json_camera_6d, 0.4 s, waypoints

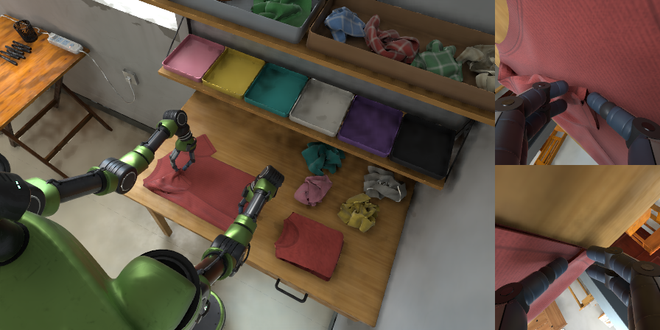R -20 222 1292, -35 90 25, 42 39 -82, 21, tips 0 -19 146, 12 18 146, -12 18 146. L -298 10 1410, -30 86 41, 86 6 51, 20, tips 0 19 146, 12 -18 146, -12 -18 147. Base. Camera 2017, 1 -50 -86
{"right": {"position": [-0.020, 0.222, 1.292], "rotation": [0.834, 0.183, 0.520, 0.425, 0.389, -0.817], "gripper": 0.021, "thumb": [0.000, -0.019, 0.146], "index": [0.012, 0.018, 0.146], "middle": [-0.012, 0.018, 0.146]}, "left": {"position": [-0.298, 0.010, 1.410], "rotation": [-0.418, -0.500, 0.758, 0.858, 0.056, 0.510], "gripper": 0.020, "thumb": [0.000, 0.019, 0.146], "index": [0.012, -0.018, 0.146], "middle": [-0.012, -0.018, 0.147]}, "base": [0.000, 0.000, 0.000]}

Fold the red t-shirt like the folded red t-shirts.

{"right": {"position": [0.007, 0.153, 1.291], "rotation": [0.957, 0.036, 0.286, 0.197, 0.642, -0.741], "gripper": 0.032, "thumb": [0.000, -0.025, 0.145], "index": [0.012, 0.024, 0.146], "middle": [-0.012, 0.024, 0.146]}, "left": {"position": [-0.274, -0.052, 1.406], "rotation": [-0.503, -0.669, 0.548, 0.857, -0.305, 0.414], "gripper": 0.033, "thumb": [0.000, 0.025, 0.146], "index": [0.012, -0.025, 0.146], "middle": [-0.012, -0.024, 0.147]}, "base": [0.000, 0.000, 0.000]}
